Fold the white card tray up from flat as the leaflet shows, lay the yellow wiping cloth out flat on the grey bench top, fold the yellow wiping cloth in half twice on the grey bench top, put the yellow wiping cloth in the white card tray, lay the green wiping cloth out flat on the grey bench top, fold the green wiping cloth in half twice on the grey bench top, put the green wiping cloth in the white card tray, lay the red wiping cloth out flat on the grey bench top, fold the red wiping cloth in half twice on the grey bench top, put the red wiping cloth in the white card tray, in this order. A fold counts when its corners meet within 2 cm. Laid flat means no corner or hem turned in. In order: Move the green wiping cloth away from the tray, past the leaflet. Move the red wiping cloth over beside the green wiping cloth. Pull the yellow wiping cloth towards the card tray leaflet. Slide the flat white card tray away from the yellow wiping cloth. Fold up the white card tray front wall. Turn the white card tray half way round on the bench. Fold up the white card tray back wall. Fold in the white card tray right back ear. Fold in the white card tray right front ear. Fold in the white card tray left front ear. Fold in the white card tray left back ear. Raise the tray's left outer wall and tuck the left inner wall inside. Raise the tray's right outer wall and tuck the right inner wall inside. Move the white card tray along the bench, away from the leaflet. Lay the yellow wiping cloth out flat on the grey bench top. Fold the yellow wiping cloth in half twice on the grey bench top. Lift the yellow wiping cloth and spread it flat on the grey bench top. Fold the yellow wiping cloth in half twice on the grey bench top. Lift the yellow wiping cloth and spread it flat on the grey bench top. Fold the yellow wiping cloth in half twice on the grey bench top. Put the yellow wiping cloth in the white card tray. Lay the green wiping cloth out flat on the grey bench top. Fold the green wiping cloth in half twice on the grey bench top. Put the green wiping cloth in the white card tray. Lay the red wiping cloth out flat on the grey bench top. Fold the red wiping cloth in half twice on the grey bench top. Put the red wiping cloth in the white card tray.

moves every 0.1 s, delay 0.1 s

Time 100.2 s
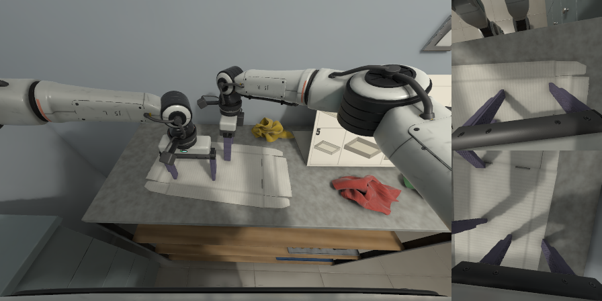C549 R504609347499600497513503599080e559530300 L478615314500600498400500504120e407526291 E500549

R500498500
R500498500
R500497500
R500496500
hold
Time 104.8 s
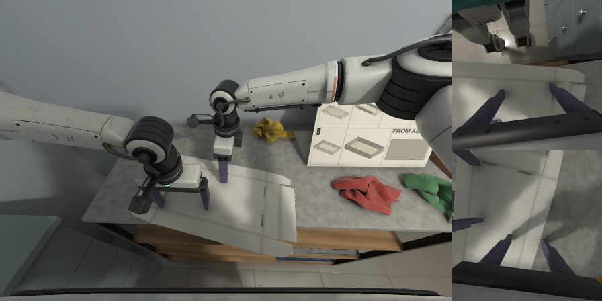C549 R502607323499600498514502599080e568521298 L475611288500600498400500503120e399524285 E500549

R494489504502504500500 L491485503500488500500e491489491
R493489503502504500500 L486485504500488500471
R492489502502504499500 L481486505500488500500
R491490502501504499500 L479488504500489500500
R493494502501503500500 L486493503500493500500
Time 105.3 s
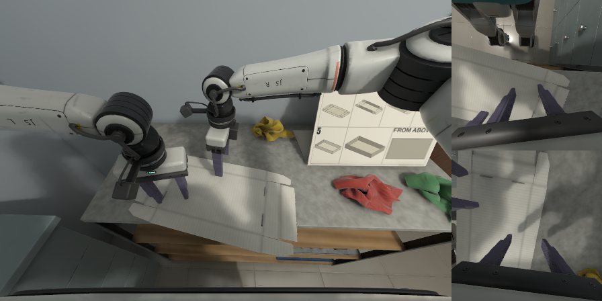C549 R498600325499600502522498598080e566517298 L468602291501600498402500481060e393519279 E500549

hold
hold
hold
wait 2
R500500499
hold
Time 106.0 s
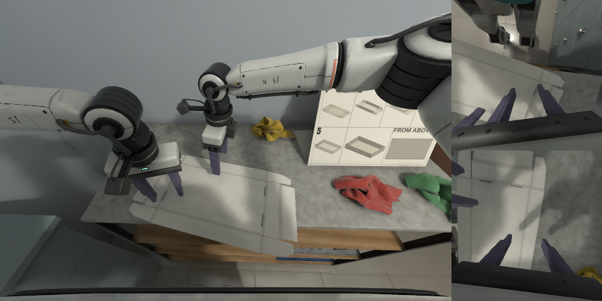C549 R497599325499600503524498597080e565516297 L466601292501600498403500477060e390518277 E500549

hold
hold
B495500500
B483500500
B468500500
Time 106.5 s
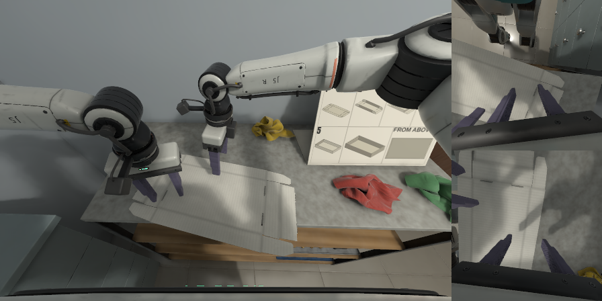C549 R497599325499600502524498597080e565516298 L466601292501600498403500477060e390518277 E500549

B456500500
B452500500
B457500500
B471500500
B488500500
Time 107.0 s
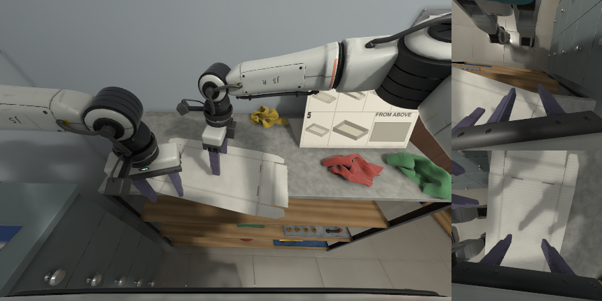C549 R497599325499600503524497597080e565516300 L466601292501600498403500477060e390519279 E500549

hold
hold
hold
hold
hold
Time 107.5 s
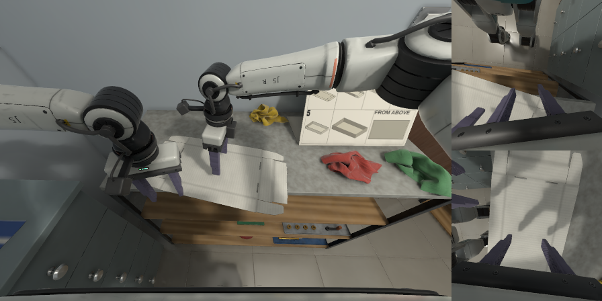C549 R497599325499600503524498597080e565516297 L466601292501600498403500477060e390518277 E500549

hold
R497501503 L500500500500495497496
R494502506 L499500500500489494491
R493503507 L498501500501487493500
R494502507 L499502500501487494487
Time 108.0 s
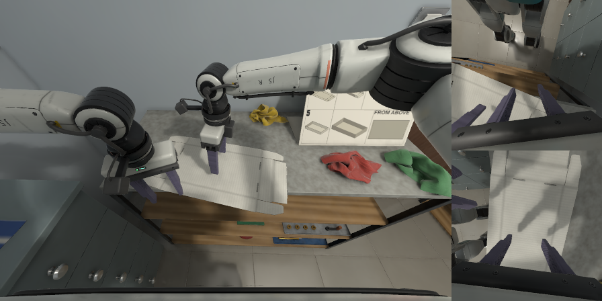C549 R495600327499600502524498597080e563517298 L466601292507600499406506467060e387519274 E500549

R494502506 L500501500500488494500
R494503506 L500501501500488493496
R494503507 L500501502501487493500
R494503507 L499501501501487493495
R495503506 L500501501500488493500
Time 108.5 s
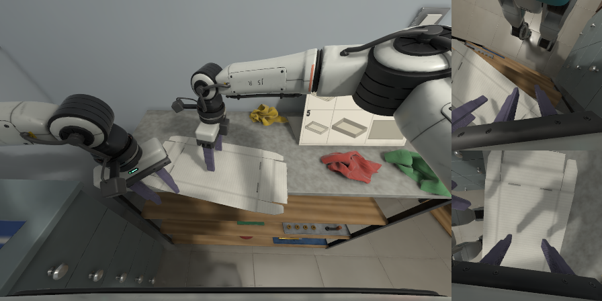C549 R493601330499600502524498597080e559519298 L466601294517598502416516448043e380523267 E500549

R495503506 L500501501500488494496
R495502505 L500501501500488494500
R496502504 L500501501500487493495
R496502504 L500501501501487493500
R496503505 L501500501501488494496
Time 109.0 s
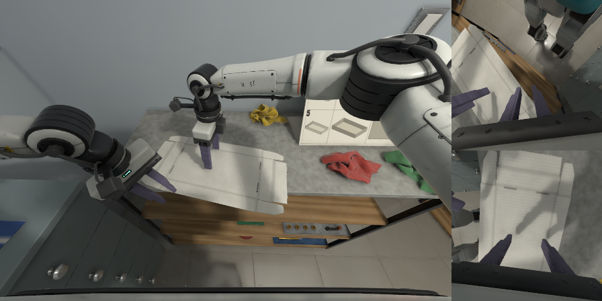C549 R490603333499600502524498597080e555521298 L466601295529595509436527428029e374527259 E500549

R497503504 L501500502501488494500
R499503503 L500501502500487493495
R499502502 L500501501500487493500
R499502501 L501501501500488493500
R499503500 L502501500499490492500
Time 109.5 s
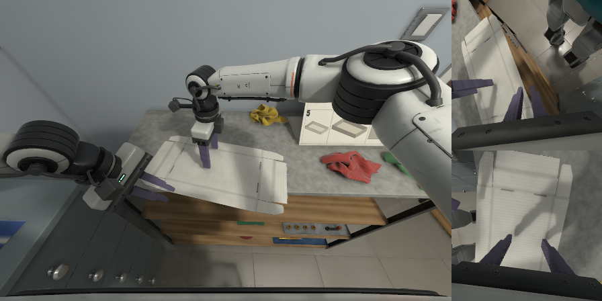C549 R489604335499600503524498597080e553523298 L466601297538591518458534416020e370530251 E500549

R499503500 L502501500497491491497
R499503500 L502500500496491491500
R500503500 L503500499496491490500
R500504500 L503500498497492490500
R500504500 L503501497497492490496
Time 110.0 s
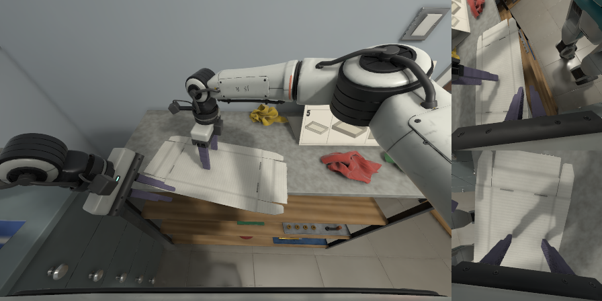C549 R488606335499600503524498597080e552524298 L467601298550584521480534408017e367533243 E500549

R500504500 L504501498496491490500
R501503500 L504501498496491491500
R501503500 L503500498497492491500
R501504500 L504500497497492490497
R500504499 L504500498496492490506
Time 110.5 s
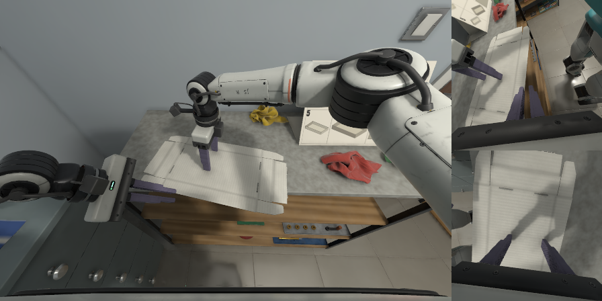C549 R488608335499600503524498597080e552525298 L468600297560576525501530405009e365535235 E500549

R500503500 L503500498496491490500
R500503500 L503501498496491490500
R500503500 L504501497496492490500
R500503500 L504501498497492491500
R500503500 L503501499497491491503
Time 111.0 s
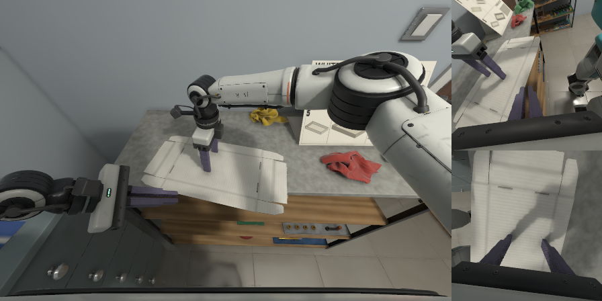C549 R488609335499600503524498597080e552526298 L469600297569566530521521405009e365536228 E500549

R500504500 L504501499496491490503
R500505500 L504502500496492490491
R500506500 L503503500496492490500
L503503501497491490500
R500507500 L504503500496491491500
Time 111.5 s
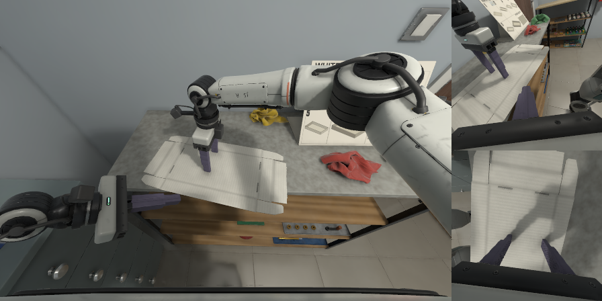C549 R488609335499600503524498597080e552526299 L470601297575554538540509409000e364536225 E500549

L504504501496492491500
L503508502498495494500
L502512502
L502515502
L503517502
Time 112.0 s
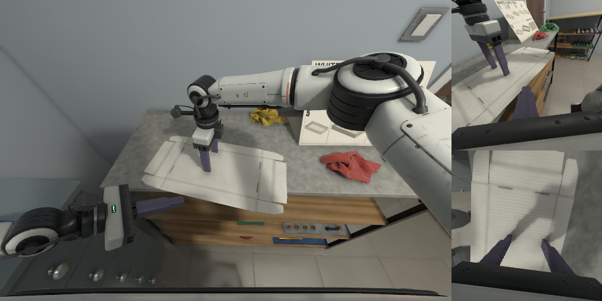C549 R488609335499600503524498597080e552526299 L471606297577548543548501412000e364538227 E500549

Re499502501 L503517502
L504517501
L504522501
L504521501
L502510501
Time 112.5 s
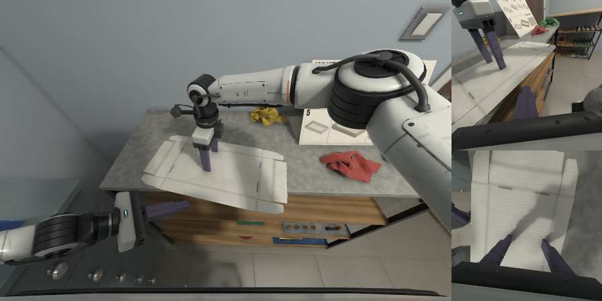C549 R488609335499600503524498597080e552525299 L473614298577548543548501412000e365544231 E500549

hold
L499500501
hold
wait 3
L500501501
L500501502
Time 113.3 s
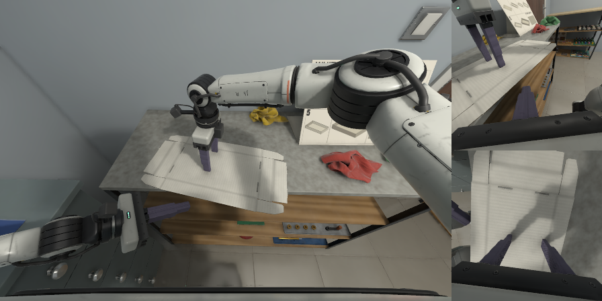C549 R488609335499600503524498597080e552525299 L474616298576548543549501413000e366547231 E500549

hold
hold
hold
L501502506
L502503510
L502502511
